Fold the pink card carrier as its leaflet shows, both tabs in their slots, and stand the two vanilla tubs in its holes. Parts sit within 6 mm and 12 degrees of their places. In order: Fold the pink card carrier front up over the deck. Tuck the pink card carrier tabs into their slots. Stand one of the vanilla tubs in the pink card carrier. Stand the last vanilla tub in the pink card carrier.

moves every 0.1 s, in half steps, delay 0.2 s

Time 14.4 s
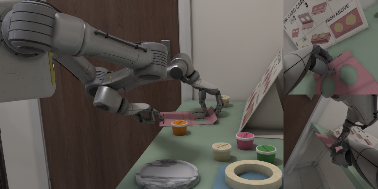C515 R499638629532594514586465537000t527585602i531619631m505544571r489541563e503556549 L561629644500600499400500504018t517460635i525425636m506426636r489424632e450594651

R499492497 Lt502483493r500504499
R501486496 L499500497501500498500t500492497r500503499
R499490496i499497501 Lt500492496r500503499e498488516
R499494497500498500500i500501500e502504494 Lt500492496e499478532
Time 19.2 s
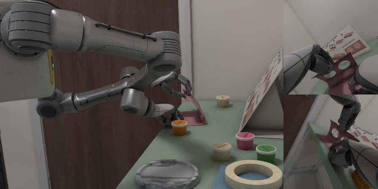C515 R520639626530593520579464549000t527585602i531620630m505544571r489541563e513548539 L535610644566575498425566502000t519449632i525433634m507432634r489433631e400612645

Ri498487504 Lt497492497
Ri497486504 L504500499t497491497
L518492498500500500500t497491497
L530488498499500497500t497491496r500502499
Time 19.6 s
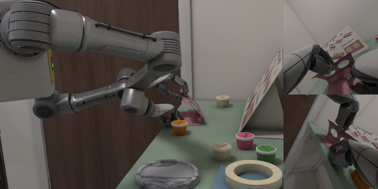C515 R520639626531593520579463549000t527585602i532620631m505544571r489541563e513548539 L533611644566575498425566502000t519449632i524433634m507432634r489434631e397612645

Ri498486504 L541490498t497491496i500505499
R499510496 L543498499t497491496
L535512498500498500500t497491496
Ri498486504 L524520498t497491496r500501500
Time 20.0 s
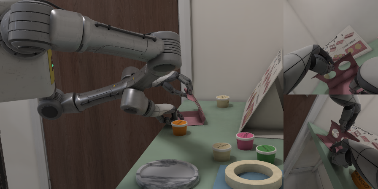C515 R520639626531593520579463549000t527585602i531620631m505544571r489541563e513548539 L539609644567574498426567502000t519448632i524433634m507432634r489434631e403612645

L513514498t497491496
Ri498485504 Lt497492496
L507496498500500506500t496492496r500502499
L513490498500500513500t496492496
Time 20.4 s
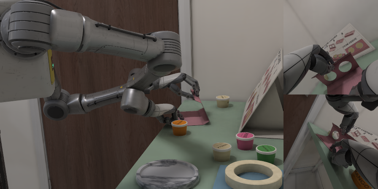C515 R520639626531593520579463549000t527585602i531619631m505544571r489541563e513548540 L545611644567574498426567501000t519448632i525433634m507432634r489433631e408612643

L520482499500500517500t496491497
Ri497485504 L520478497501500520500t496491497
L518480498500500517500t496491497
L513484500500500513500t496491496
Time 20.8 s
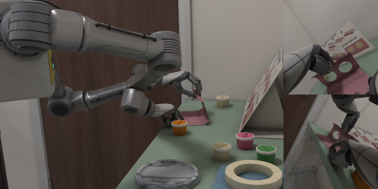C515 R520639626531593520579463549000t527585602i531619631m505544571r489541563e513548539 L547610644561579498421561501000t519449632i525433634m507433634r489434631e413610647

Lt496491496
L501494498501500503500t496491496
Ri498485505 Lt496491496i499505498
Lt496491496
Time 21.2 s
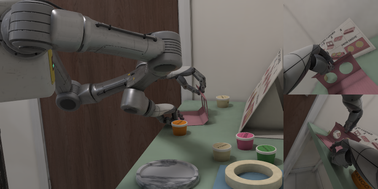C515 R521639626531593520579463549000t527585602i531619631m505544571r489541563e513548539 L550607644553584499416553501000t519448632i525433634m507433634r489433631e419606652

Lt496491496
Lt496491496
L500500500t496491496
Lt496491496
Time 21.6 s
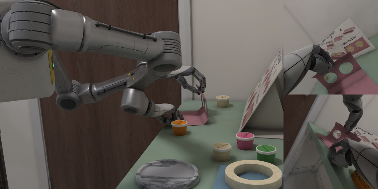C515 R520638626531593520579463549000t527585602i531619631m505544571r489541563e513548539 L550606644553585499415553502000t519448632i525433634m507433634r489433631e420606653

Lt496492496
Ri497485504 Lt496492496
Lt496492496
Lt496492497m500503500
Lt498496499i500502500m500501500r500501500
Lt500500501i500499500m500499500r500499500
L498498499t500501500
Lr500499500
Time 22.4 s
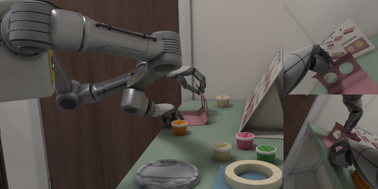C515 R520638626531593520579463549000t527585602i531619631m505544571r489541563e513548539 L550607644553585499415553502000t519448632i525432634m507432634r489433631e420606653

L496496499t500501499i500499500m500499500r500499500
L494492498t500502499i500498500m500498500r500498500
L486482497t499507500i500494500m500494500r500495500
L475470497499500502500t497517502i500490501m500491501r500491500
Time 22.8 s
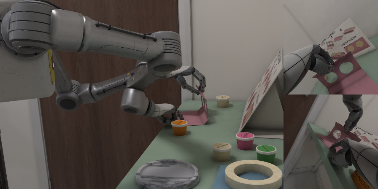C515 R520638626531593520579463549000t527585602i531619631m505544571r489541563e513548540 L549606644553585499415553501003t519450632i525431634m507431634r489432631e419606653

L488468498500500513500t496523502i500487501m500488501r500489500
L514474497499500525500t496522502i500487501m500488501r500488500
L536478496499500532500t497518500i500487500m500488500r500488500
Ri498485505 L544480497500498534500t498514500i500488500m500488500r500489500
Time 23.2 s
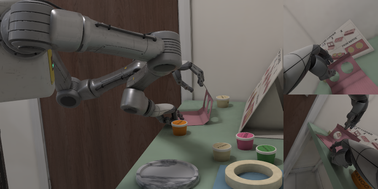C515 R520638626531593520579463549000t527585602i531619631m505544571r489541563e513548539 L547601644548588499412548501033t515468634i525419635m507420635r489422631e419604656

L544480495502498535500t498513500i500488500m499488500r500489500
L544480495500500534500t498512500i500489500m499488500r500489500
Ri498485504 L544482497500500534500t498512500i500489500m500489500r500489500
L543488499500498534500t498511500i500491501m500489500r500489500
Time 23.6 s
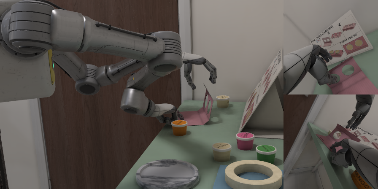C515 R520638626531593520579463549000t527585602i531619631m505544571r489541563e513548539 L555597643524597500403524501067t512487634i525403635m507405635r489407631e439593662

L539498497500498534500t498511500i500490500m500489500r500490500
L536510496500500534500t499508500i500494499m500493500r500493500
L531518496501500532500r500497500
Ri498485504 L530522498501500532500i500499500m500501500
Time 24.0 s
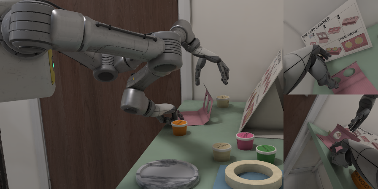C515 R520638626531593520579463549000t527585602i531619631m505544571r489541563e513548539 L564597643497600499400497500095t510501634i525390636m506390636r489393631e458580661

L526520499500500528500i500499500m500502500r500501500
L520516497501500522500i500500499m500503500
L513510498502500513500i500502500m500503500r500501500
Lm500503500
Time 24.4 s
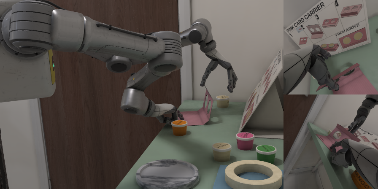C515 R521638626531593520579463549000t527585602i531619631m505544571r489541563e513548540 L569602643473596499404473500098t510504634i525390636m506390635r488392631e472569654

Li500499499
Li500497498
L498498499500500500500i501496498
R497510497494504504500 L507500498i501495498
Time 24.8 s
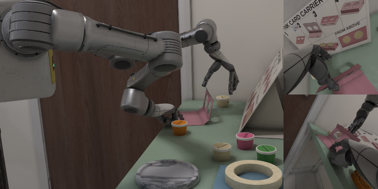C515 R520638626531593520579463549000t527585602i531619631m505544571r489541563e513548540 L570602643469595500405469500093t510504634i524397637m506394635r489393631e476566652

R494510498494510504500 L522504499499500502500i501495498
R493510502496514505500 L528508499501500504500i500495498
R492510504496514505500e484526509 L526512499501500504500i500495498
R493510502496514505500e485530505 L518520498501502504500
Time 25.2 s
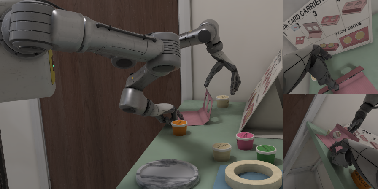C515 R520638627532593519581463546000t527585602i532619631m505544571r489541563e512549541 L573603643468595499405468500092t510504634i525397637m506394635r489393631e478565650

R493510502496514505500e485526505 L505526498501500504500
R493510502494512504500e485524505 L484518498501500504500i500496498
L460508500501500509500i500496498
L447502500500500511500i500496498
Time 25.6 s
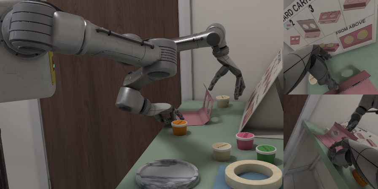C515 R519638628533593516585463537000t527585602i531618631m505544571r489541563e509553543 L576608643464593499407464500092t510504634i524397637m506394635r489393631e483561645

R498510495i498486504 L444504497500500511500i501495498
L444510497500500511500i501495498
L446516497500500513500t500501499i501495498e476516519
L448522498500500513500i500495498
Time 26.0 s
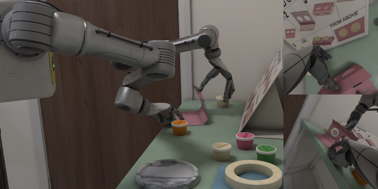C515 R519638628534593515586463536000t527585602i531618631m505544571r489541563e508554543 L564609643457590500410457500092t510504634i524397638m506394635r489393631e477567650

L449526499500500513500i500495498
L454532498500500513500i500495498
L458536498500500513500i500495498
L466530500499500508500
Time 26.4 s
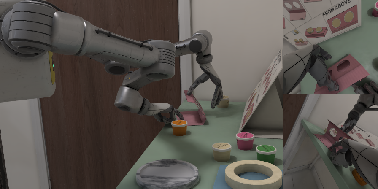C515 R519638628534593515586463536000t527585602i531618631m505544571r489541563e508554543 L553615643450586500414450500093t510504633i524397638m506394635r489393631e471572654

Ri497487505 L476516506i501495498
L483504506i501495498
L482500502t500499501i501495498
Ri498488504 L483498500501500498500i500495497
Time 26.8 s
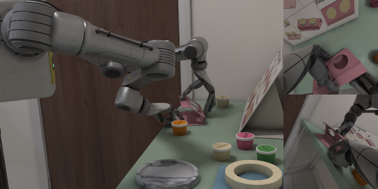C515 R519638628534593515586463536000t527585602i531619631m505544571r489541563e508554543 L546620644446584500416446500094t510505633i525397637m506394635r489393631e466576656

L485498499499500496500
L490498498t500492501i500498499m500502500r500503500
L492498499t500485501i500503502m500505500
L494500498500500500500t500484501i499506503m500507500
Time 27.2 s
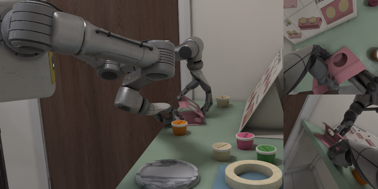C515 R519638628534593515586463536000t527585602i531619632m505544571r489541563e508554543 L543620644448585500415448501097t510504634i525391635m506392635r489393631e463578658

Ri498488503 L496500499t499495500i500502501m500506500r500503501
Lt498500499i500501500
Lt498501499r500501500
Ri498486503 Lt498500500r500499500
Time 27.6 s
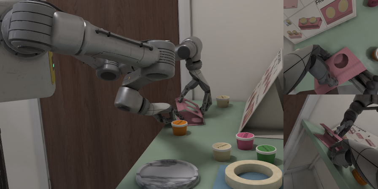C515 R519638628534593515586463536000t527585602i531619631m505544571r489541563e508554543 L543620644448586500414448501085t511494635i525392636m506394635r489395631e462578658

Lt498500500r500499500
Lt497501499i500497499r500500499
Ri498486504 Lt497501499r500499500
Ri498485504 Lt499502500m500502500r500500499
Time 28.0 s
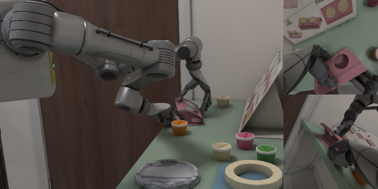C515 R519639628534593515586463536000t527585602i531619630m505544571r489541563e508554543 L543620644448586500414448501085t511496635i525394637m506395635r489395632e461578658

L494498498r500501500
L492498497m500501500r500501500
Ri497484505 Lt500501500r500502500
L494498498
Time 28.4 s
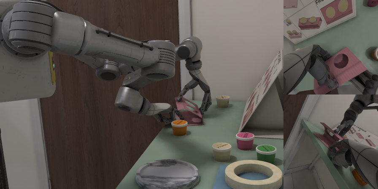C515 R519639628534593515586463536000t527585602i531618630m505544571r489541563e508554543 L543620644448586500414448501088t511498634i525393637m506394635r489396631e461579659

Lr500501500
Ri498486504 L499500497i500498499r500501500
L504500499
L510498497500500500500
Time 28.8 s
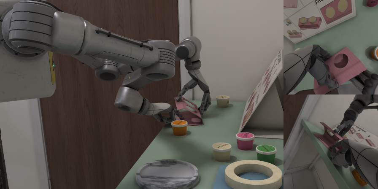C515 R519638628534593515586463536000t527585602i531618631m505544571r489541563e508554543 L542619644448586500414448501089t510499634i525393636m506394635r489397631e461579659

Ri498487504 L513496494501500498500r500501500
L514496492501500496500i500496499
L516496491500500494500
Ri498487505 L514498492t499504499i501496498m500498500r500495500
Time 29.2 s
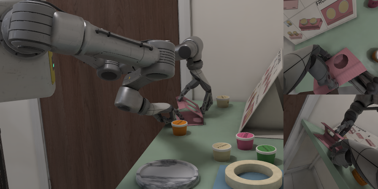C515 R519638628534593515586463536000t527585602i531618631m505544571r489541563e508554543 L544619644449586500414449500088t510500634i524395637m506396635r489398631e462578658

L506498496t499504500
R501498498500500500500 L496498499500500500500t499504500
Ri498488504 L496498501
Li500495498
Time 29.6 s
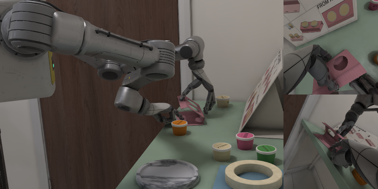C515 R519638628534593515585462536000t527585602i531618632m505544571r489541563e508554543 L546619643451587500413451501094t510504634i525394637m506394635r489394631e463578657

R497504497i499493502 Li500495498
Lt500499500
Ri499494501
R499500497i499494501 Lt500498500
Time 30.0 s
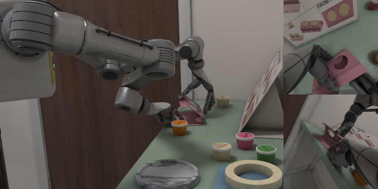C515 R519638629535592516585462536000t527585602i530615633m505544571r489541563e508554543 L546619643451587500413451501096t509506634i525395637m506394635r489393631e463578657

R499490497495502507500e505500493
R492480499495504509500i499492502e505502491 L495502496501500496500t500498500
R478480501498506506500i499494501e497504501 L485510495501498485500t500497500
R462480495499510502500i501504499e490506511 L477516494501498475500
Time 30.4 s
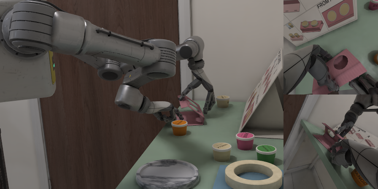C515 R519637629533594513586465536000t527585602i530612633m505544571r489541563e509554543 L546619643451587500413451501095t509506633i525395637m506394635r489393631e463578657

R443476481500516500500i501509497e486514508 L476516496501500468500
R444470467499516502500i501509497e494514500 L482512498500500466500m500503500r500504500
R468462459498508506500i501505498 L488510498500500470500i500499498m500504500
R494460457497502508500e530460481 L492510497501500475500t500492501i500496499m500502500r500503500
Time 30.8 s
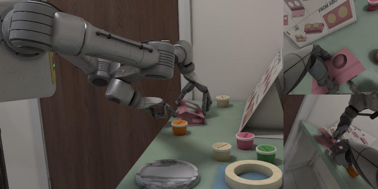C515 R510632626532594511590466528000t527585602i530615632m505544571r489541563e508555544 L543622643469595500405469500093t510504633i525395637m506394635r489393631e452585660

R515466465497500508500e530444488 L494510498499500478500t500490501i500498499
R523478477495500507500i500501500e524448492 L494510500499500480500t501489501i500500501m500502500
R523488489e513464498 L494508500500498483500t500493501m500504501r500502501
R523496496e506480500 L496506501500498483500t500493501i500503501m500506501r500503501
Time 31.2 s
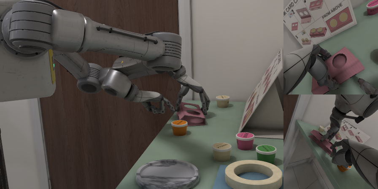C515 R510624618527596508592472527000t527585602i531618631m505544571r489541563e514546540 L542625643489599500401489500089t510499634i525392636m506396635r489396631e439592662

R518502498 L496506499501500485500t499493500
R510504497 L497508497500500487500t499491500i500503500m500506500
R503502497 L497506497500500489500t499491500i500503500r500502500
L496504499499500491500t499490500i500503500m500506499r500503500
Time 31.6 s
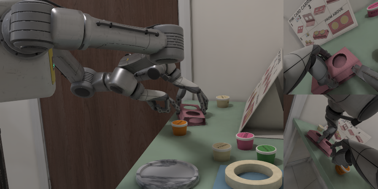C515 R513624618526596507592473527000t527585602i531619631m505544571r489541563e515543540 L542626643499600500400499500085t511497634i525395637m506397636r489398632e434595661

L496504499500500494500t499488500i500504500m500505500
Lt498492500i500501500m500504500r500501500
L497502497501500498500t498495500i500499500
Lt498497500i500497500m500503501
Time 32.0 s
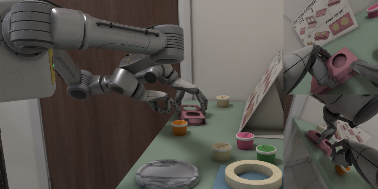C515 R514625618526596507592473527000t527585602i531619631m505544571r489541563e515543539 L542627643505600500400505500080t511494634i525397637m507398635r489399631e430597661

Lt497499499m500502500
L499500497t498499500
Lt498499500i500499499r501500500
Lt499498500
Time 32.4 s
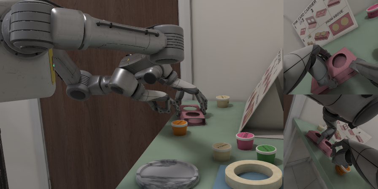C515 R514625618526596507592473527000t527585602i531619631m505544571r489541563e515543539 L542627643506600500400506500084t511497634i525394636m506398635r489398631e430598660

Lt499498500
Lt499498500i500499500
Lt499498500m500502500
Lt499498500r499500500
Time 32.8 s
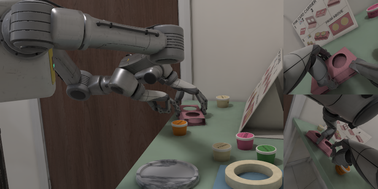C515 R514625618526596507592473527000t527585602i531619631m505544571r489541563e515543539 L542627643505600500400505500086t511498633i525394636m506398635r489398631e430598660

Lt499498500
Lt500497501
Lt500497501
hold
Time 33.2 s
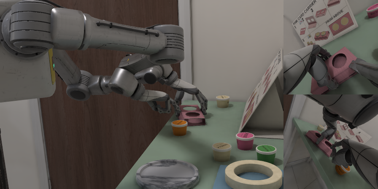C515 R514625618526596507592473527000t527585602i531619631m505544571r489541563e515543539 L542627643505600500400505500087t511499633i525393636m506398635r489398631e430598660

Lt499496500
R503498497501502504500 Lt499492500i500503500m500504500r500501500
R517500494498506512500 L499500497501500498500t499487500i500506501m500506500r500502500
R526506492496506516500 Lt499487500
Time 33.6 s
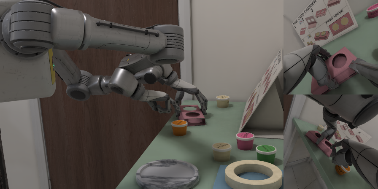C515 R514625618526596507592473527000t527585602i531619631m505544571r489541563e515543539 L542627643505600500400505500087t511499634i525393636m506398635r488398631e430598660

R519512494 L499500497499500497500t499492500i500501500m500504500
R508514496 L498500499499500496500t498495500i500499500
R503508499 Lt498497500i500498499
R501506498 Lt498498500i500498500m501502501
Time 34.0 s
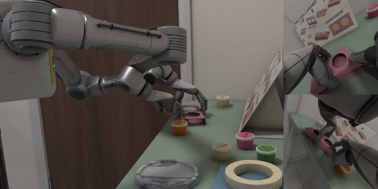C515 R518627617518598505595481524000t527585602i531619631m505544571r489541563e516544536 L542628643507600500400507500081t511495634i525397636m506399635r488399631e429598660

R501508498 L499500497t498499500r500501500
R501508498 Lt498499500i500499500
R503508497i500498501 L501500498t499499500i500499500m500503500r501500500
Ri500497501 Lt499499500
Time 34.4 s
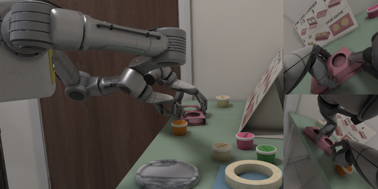C515 R518628617519598505595480524000t527585602i531621630m505544571r489541563e516545536 L542628643508600500400508500084t511496634i525394636m507397636r488398631e428599660

R505504498i500495502 L501498498t499499500
Lt499499500r500501500
Ri500494502 Lt499499500
R501502498 L499498497t499499500i500499500
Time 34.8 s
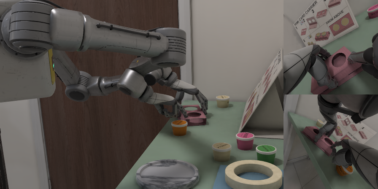C515 R519629617520598506595479524000t527585602i531621630m505544571r489541563e516545536 L542628643508600500400508500086t511497634i525393636m507397635r489397631e429598660

Ri499494503 Lt499499500
Ri499494503 Lt499499500i500501500
L499498497501500498500t499499500i500501500
R499500497 Lt499499500
R499498497
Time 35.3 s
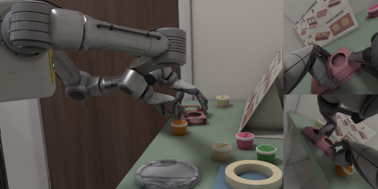C515 R519629617520598506595479524000t527585602i531621631m505544571r489541563e516545536 L542628643508600500400508500086t511497634i525392636m507397635r488396631e429598660

hold
L499498497
Lt499498500i500501500m500504500
Lt499492501i500504501m500507500r500503501
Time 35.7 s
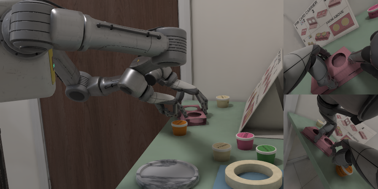C515 R520628617519598506595480524000t527585602i531619631m505544571r489541563e516544536 L542628643508600500400508499086t511498634i525393636m507397635r489397631e429599660

R496500499 L501498498t499484500i500509501m500509499r500505501
Ri500495501 Lt500475499i499513501m500511499r500506501
Lt500475499i499511501r500504500
R497502497i500494501 Lt500475499i499508501m500510500r500504500
Ri500495501 Lt499477498i500509501m500511500r500504500
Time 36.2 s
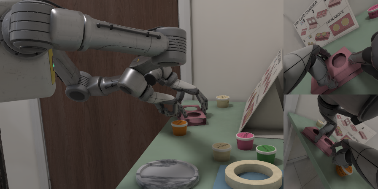C515 R519628617519598506595480524000t527585602i531619631m505544571r489541563e516544536 L542628643508600500400508499082t511497634i525398636m506399635r488399632e429599660

R497502497i500495502 Lt499477498
Ri499494502 L501498498t499476498r500504500
R496502499 Lt498476498
R496504499i499494502 Lt498476498i499508500m500510499
Lt498476498
Lt498476498r501504500
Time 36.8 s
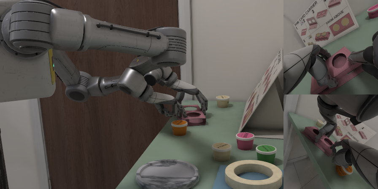C515 R519628617519598506595480524000t527585602i531618631m505544571r489541563e516544536 L543628643509600500400509500077t511494634i525400637m507401635r489401632e429599660

Lt498476498
Ri500493503 Lt498476498
Lt497476498i500507501
R499492497499498502500i500494503 L499496497t497476498r500504500
R499480496499496502500 Lt497479499i500506501m500508500
R498460489 L499494497t499491500i499503500m500504500r500502500
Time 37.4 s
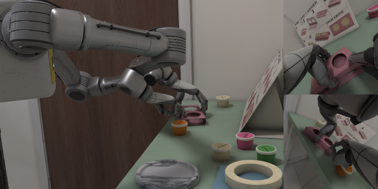C515 R519628617520598506595479524000t527585602i531619631m505544571r489541563e516545537 L543628643509600500400509500077t511494634i525401636m507402635r489401631e429599660

R499442480i500502499 L499494497t500501500i499500500m499500500r500499500
R508444460499502504500i500505498e526466463 L499494497m500499500
R524454434498504506500i500505498e536468436 L499494497i500499500r500499500
R538470418497506508500e536474424 L499490497t500500501i500499500m500499500r500499500
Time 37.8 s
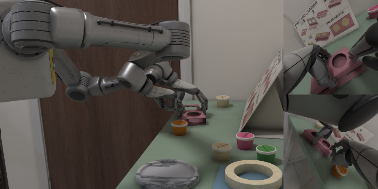C515 R519621615519598506594480526000t527585602i531613633m505544571r489541563e519539534 L543627643509600500400509500079t511496634i525400636m507401635r489401631e429599660

R545486412497508508500 L499482497t500502500i500497500m500498500r500497500
R545492412498508506500 L498464499t499507500i500493500m500494500r500494500
R543492411497508508500 L500444500t500502500i500495500m500501500r499500500
R544492409497508508500 L513432511t500499500i500502499r500502500
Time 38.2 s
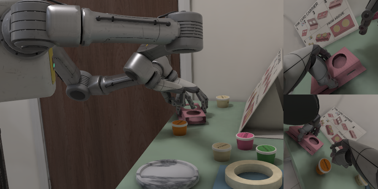C515 R526614599515599504596485522000t527585602i531618631m505544571r489541563e526532518 L543625643509600500400509500083t511497634i525398636m507399635r489399631e429598660

R545494410500508506500 L531430526499500502500i500504499
R547494413500508506500 L549450546501498504500i500502499
R545494412497508508500 L562478559500496506500i500503500
R545492412497506508500 L567494563500496506500t500496500m500502500
